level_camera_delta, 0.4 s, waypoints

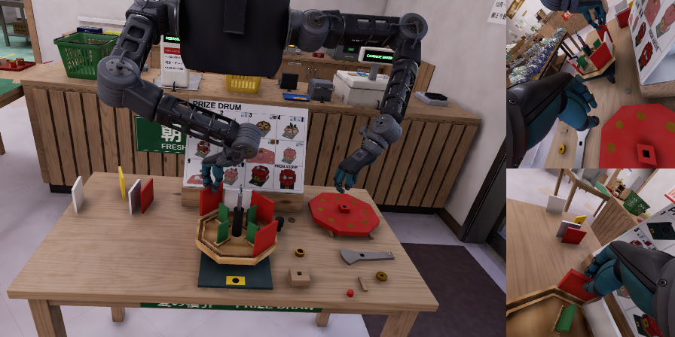R -68 555 896, -2 100 1, -71 -3 71, 3, tips 15 37 124, 24 54 126, 6 56 125, -10 42 56. L 351 544 946, 0 100 0, 85 0 52, 16, tips 15 -31 124, 24 -62 125, 6 -62 125, -10 -40 66. Base. Camera 1516, 5 47 88, 99 -10 0

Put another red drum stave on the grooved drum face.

R507508493500500500497t502516494i498493497m499494497r500500500 L500499500500502500500t500500500m500500500r500500500 B500500500
